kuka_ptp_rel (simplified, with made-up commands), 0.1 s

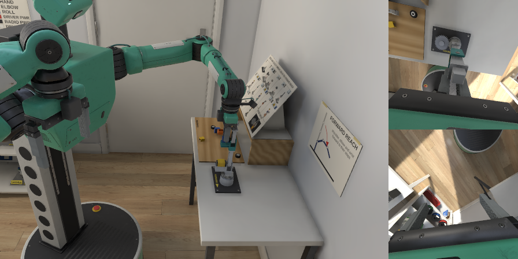R joints 136 68 -95 116 -57 115 -126, 399 -360 524, 1 -1 -100, 0 100 -1, 110. L joints 98 50 -100 103 95 -85 -101, 583 259 242, 0 0 -100, 44 -90 0, 13. Torso joints 586. Base. Camera 822 -742 903, -30 79 -53, 92 39 6

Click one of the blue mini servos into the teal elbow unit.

L: PTP_REL {A1 -0.36, A2 0.04, A3 -0.10, A4 -0.07, A5 -0.30, A6 0.30, A7 -0.09}
L: GRIP(0.0)
